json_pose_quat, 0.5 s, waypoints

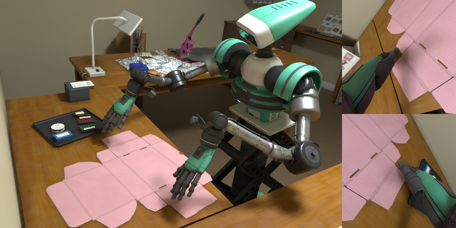R 621 -176 890, -20 -20 -96, 95 21 -24, 28, tips 55 104 75, 26 141 100, 5 153 102, -18 145 97, -39 121 88. L 549 278 889, -24 12 -96, -97 -12 22, 28, tips 55 -104 75, 26 -141 101, 4 -154 102, -18 -145 97, -40 -123 85. Base. Camera 1046 871 1525, -47 -76 -46, -87 49 8
{"right": {"position": [0.621, -0.176, 0.890], "rotation": [0.016, -0.614, -0.777, 0.140], "gripper": 0.028, "thumb": [0.055, 0.104, 0.075], "index": [0.026, 0.141, 0.100], "middle": [0.005, 0.153, 0.102], "ring": [-0.018, 0.145, 0.097], "little": [-0.039, 0.121, 0.088]}, "left": {"position": [0.549, 0.278, 0.889], "rotation": [0.035, 0.735, -0.664, -0.130], "gripper": 0.028, "thumb": [0.055, -0.104, 0.075], "index": [0.026, -0.141, 0.101], "middle": [0.004, -0.154, 0.102], "ring": [-0.018, -0.145, 0.097], "little": [-0.040, -0.123, 0.085]}, "base": [0.000, 0.000, 0.000]}

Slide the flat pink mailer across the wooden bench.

{"right": {"position": [0.648, -0.161, 0.854], "rotation": [0.016, -0.614, -0.776, 0.144], "index": [0.027, 0.143, 0.097], "little": [-0.040, 0.123, 0.085]}, "left": {"position": [0.564, 0.286, 0.854], "rotation": [0.041, 0.744, -0.653, -0.139], "index": [0.026, -0.143, 0.097], "middle": [0.004, -0.153, 0.102]}}
